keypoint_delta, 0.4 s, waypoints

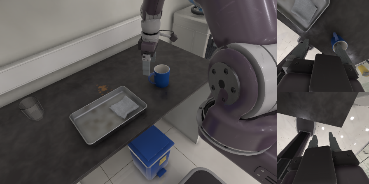R 337 399 744, -1 100 -1, 45 2 89, 40. L 17 430 629, -6 100 0, 28 2 96, 94. Camera 609, -5 68 73, 100 7 0

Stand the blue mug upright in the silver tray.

R586498548491502510515500494 L560531565488497506492500505
